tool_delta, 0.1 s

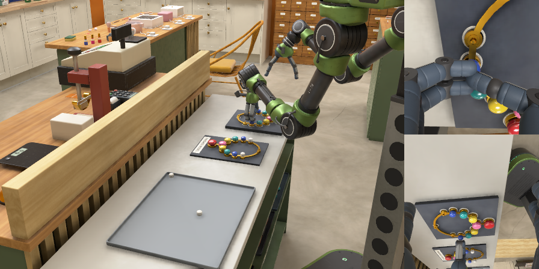R 391 616 2106, -8 97 -25, 95 0 -32, 126, tips 0 -75 146, 12 74 147, -12 74 147. L 222 744 1826, -2 100 -3, 44 3 90, 0, tips 0 3 128, 12 -4 129, -12 -4 129. Base. Camera 1608, 0 41 91, 100 0 0

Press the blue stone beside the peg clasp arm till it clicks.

R500500500 L500500503500500500500t500496498i500504498m500503498 B500500500
